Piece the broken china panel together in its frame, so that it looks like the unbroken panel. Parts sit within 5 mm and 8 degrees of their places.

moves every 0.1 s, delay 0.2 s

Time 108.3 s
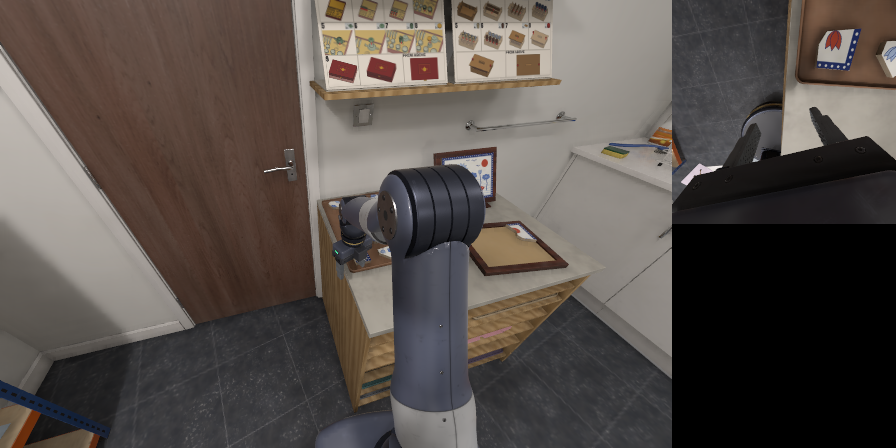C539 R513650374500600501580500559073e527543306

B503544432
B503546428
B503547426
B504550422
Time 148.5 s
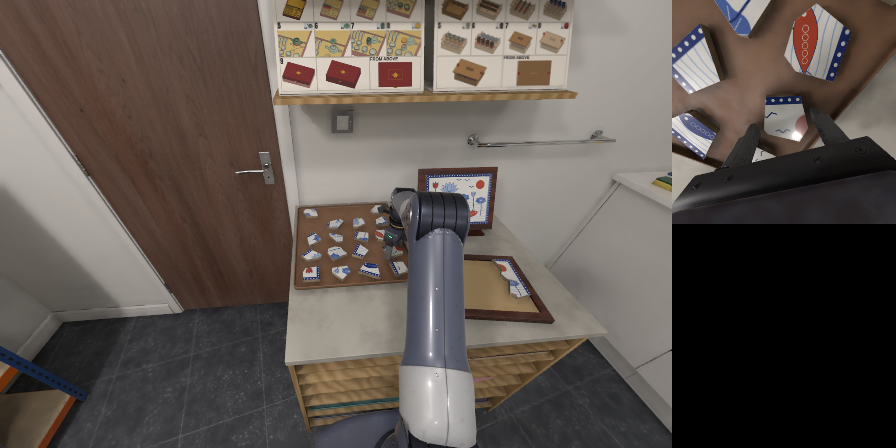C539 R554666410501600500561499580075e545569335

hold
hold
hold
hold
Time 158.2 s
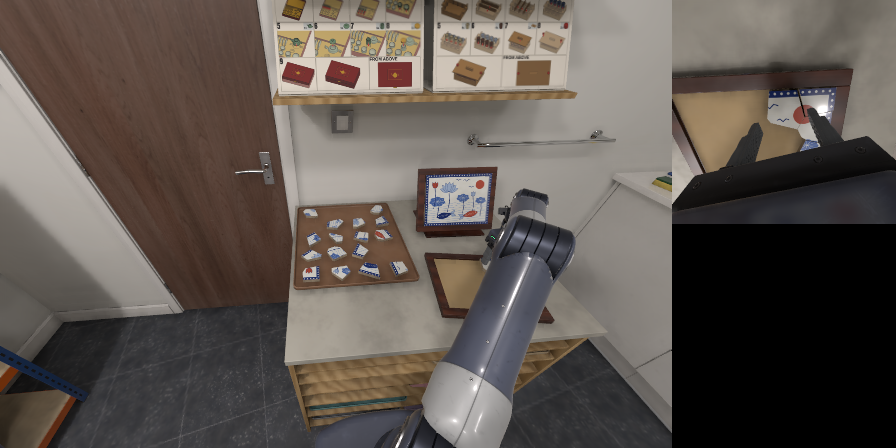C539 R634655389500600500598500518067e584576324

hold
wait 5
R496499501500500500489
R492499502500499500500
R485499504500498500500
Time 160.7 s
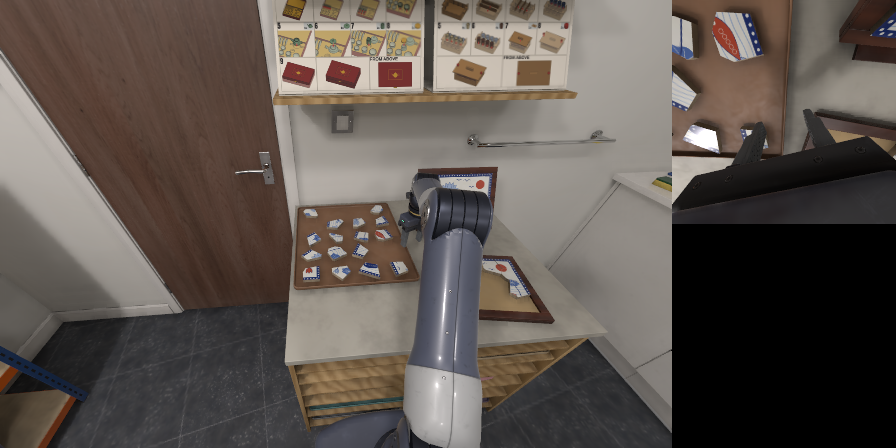C539 R563654410501600500590499544056e548566332

R451500513500494500500
R452501513500495500500
R451501514501495501500
R453502514501495501500
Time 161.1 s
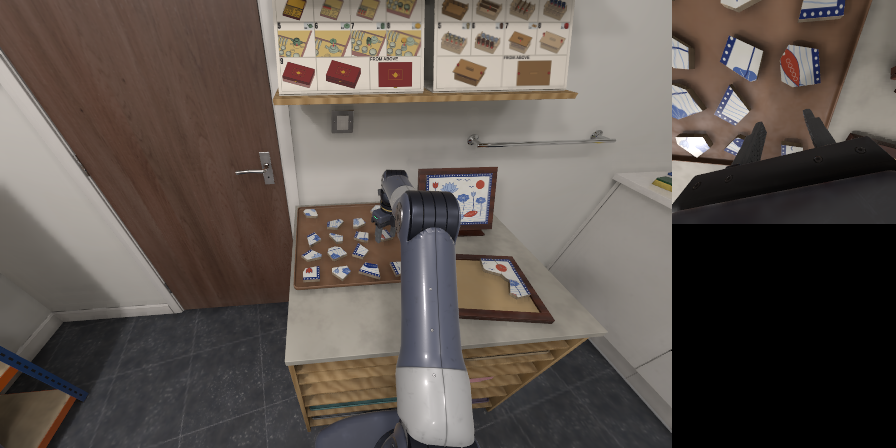C539 R541654416501600499586500551056e537570336

R457503513500495500500
R462503512
R467503510
R473504508
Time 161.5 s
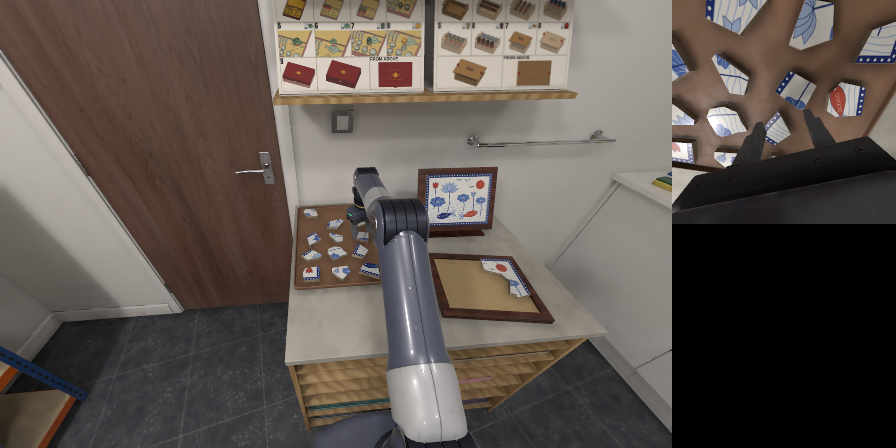C539 R520655422501600500582500558056e528579341

R477506507
R482506505
R485506503
R489506502
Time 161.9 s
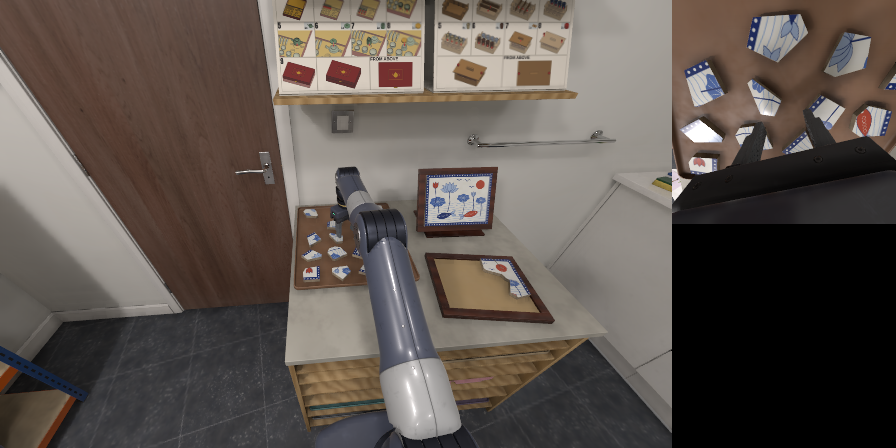C539 R509658426501600500582500558056e522587344

R493507502
R497505501
R499503499
R500501499
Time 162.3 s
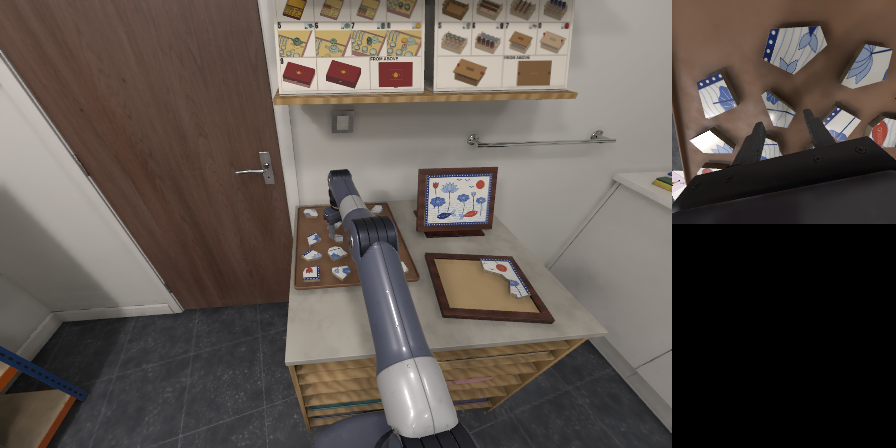C539 R504661427501600500582500558056e520592345

R500501498
hold
hold
hold
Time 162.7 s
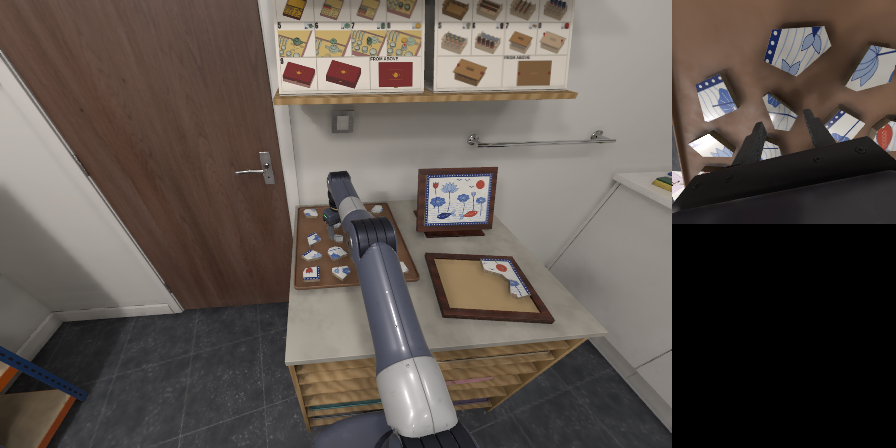C539 R504662427500600500582500558056e520591345

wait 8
R502499499
hold
hold
hold
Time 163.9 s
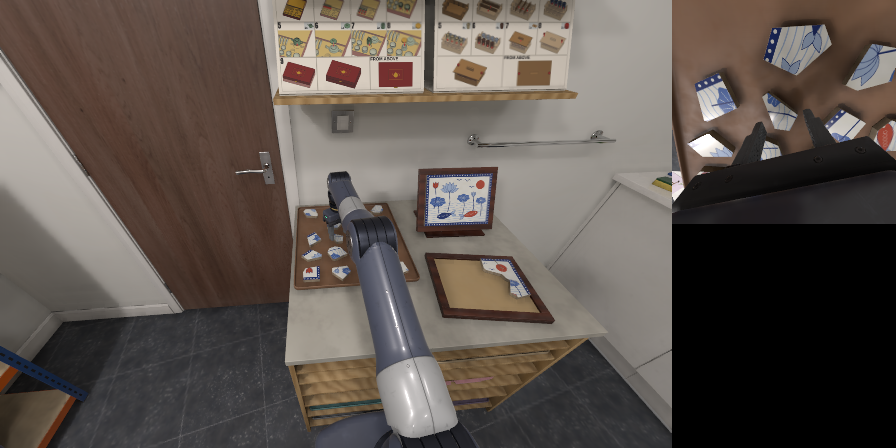C539 R504662427500600500582500558056e520591345

R501500500
R501501500
R501503499
R502504499
R502504500
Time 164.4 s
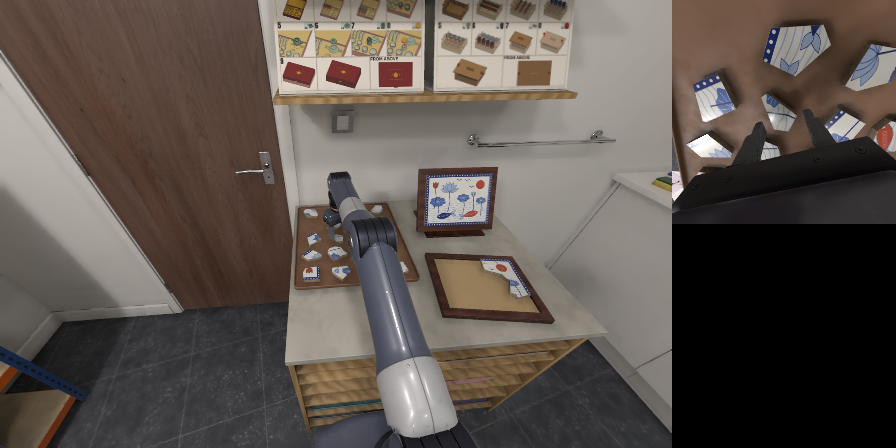C539 R504662427500600500582500558056e520592345

R501504499
R500504499
R500504499
R501503499
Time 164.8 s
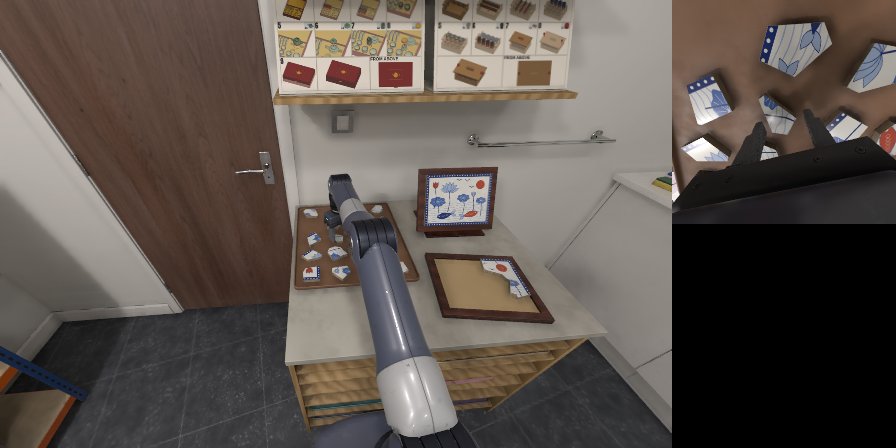C539 R505665427500600500582500558056e520592345

R501501499
R501500499
hold
hold
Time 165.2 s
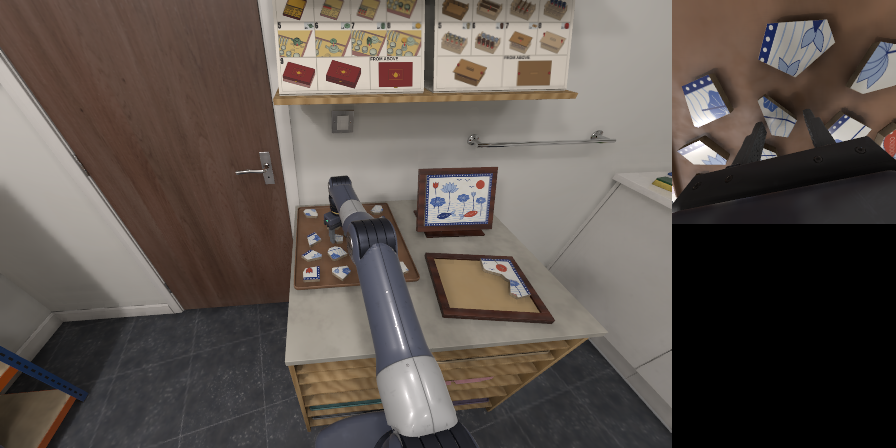C539 R505666427500600500582500558056e520593346

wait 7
R501499499500500500473
hold
hold
hold
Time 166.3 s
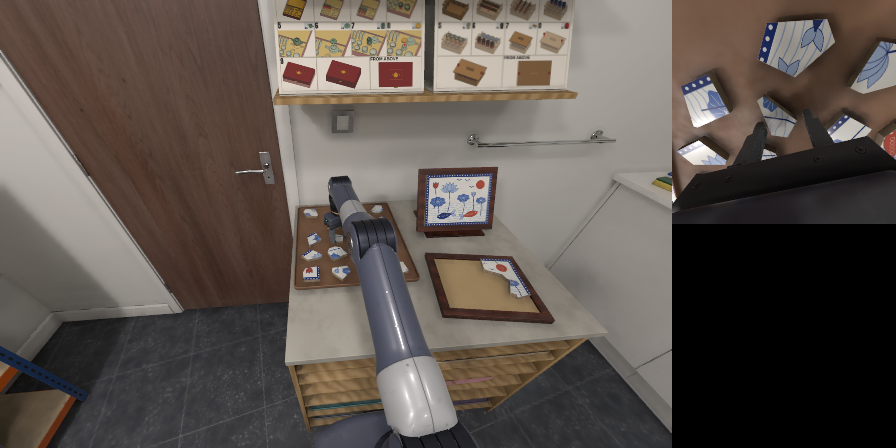C539 R505666427501600500582500558044e520593346

hold
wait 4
R500498498
R500496498
R500492499
